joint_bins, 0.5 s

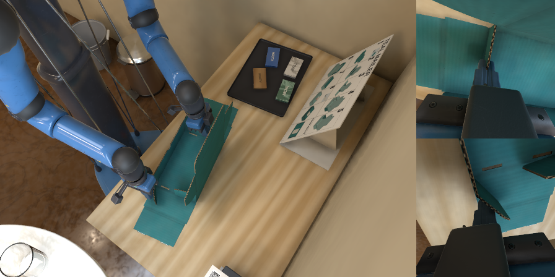R joints 1 -27 109 -2 -73 -92, 289 -230 841, 15 -4 -99, 99 3 15, 0. L joints -35 -10 99 -8 -79 40, 361 53 856, 21 2 -98, 7 -100 0, 2. Torso joints 819. Base. Camera 667 -453 1912, -24 41 -88, 90 44 -4

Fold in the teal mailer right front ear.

153 135 116 158 142 95 0 128 128 128 128 128 128 0 128 128 128 128
